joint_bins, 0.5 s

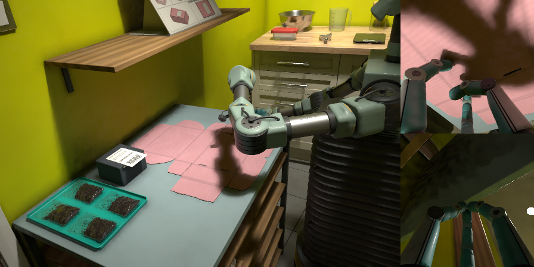R joints 41 26 -44 44 -54 107 10, 545 -123 748, 2 93 36, -44 -31 84, 3, tips 0 -10 147, 8 5 147, -8 4 147. L joints 83 38 -72 108 -140 132 21, 473 178 817, 0 1 -100, 100 1 0, 46, tips 0 -22 114, 34 -18 146, -29 -17 145. Torso joints 187. Base. Camera 81 1142 1413, 45 -75 -48, -88 -47 -8

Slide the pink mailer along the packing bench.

127 130 123 136 136 121 175 5 128 128 128 128 128 128 128 128 128 127 110 128 135 125 132 150 88 128 128 130 128 128 128 128 128 128 128 128 128 128
